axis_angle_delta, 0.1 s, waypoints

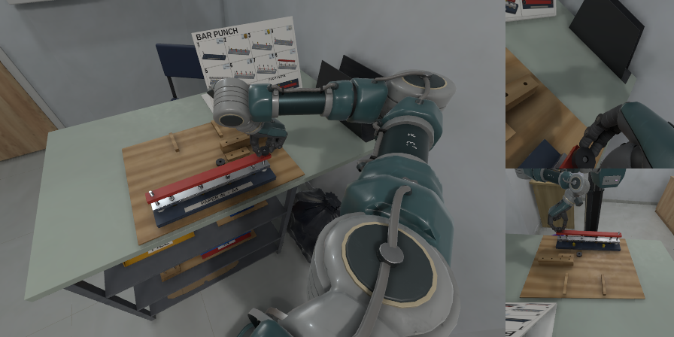R 375 -414 910, 1 0 -100, -18 -98 0, 22, tips 14 28 124, 23 65 125, 6 64 126, -10 42 56, -22 42 51. Base. Camera 104 -63 1346, 43 -48 -76, -75 -67 0

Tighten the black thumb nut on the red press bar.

position: 0.1 0.1 0.0; rotation: -0.11 0.17 0.98 3.3; gripper: 2.5; thumb: 0.1 -0.2 0.0; index: 0.0 0.2 0.0; middle: 0.0 0.2 0.0; ring: 0.0 0.0 0.0; little: 0.1 -0.2 0.1
base: 0.0 0.0 0.0
